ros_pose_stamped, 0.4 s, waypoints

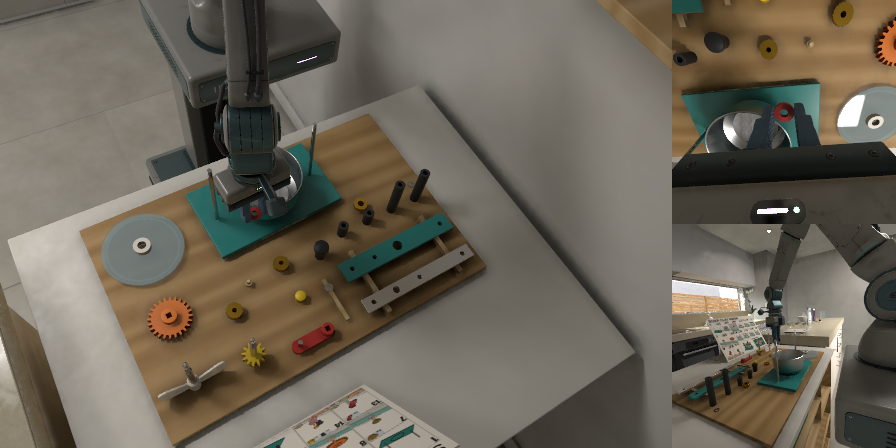R 488 -143 146, 0 0 -100, 6 -100 0, 23. Base. Camera 927 -333 954, -38 33 -87, 50 86 11
pose: {position: {x: 0.4883, y: -0.1431, z: 0.1461}, orientation: {x: 1.000, y: 0.028, z: 0.000, w: 0.001}}
gripper: {position: 0.0230}
base: {forward: 0.0000, left: 0.0000, turn_left: 0.000}

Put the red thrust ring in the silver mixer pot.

pose: {position: {x: 0.4082, y: -0.0866, z: 0.1360}, orientation: {x: 1.000, y: 0.029, z: -0.002, w: 0.000}}
gripper: {position: 0.0002}
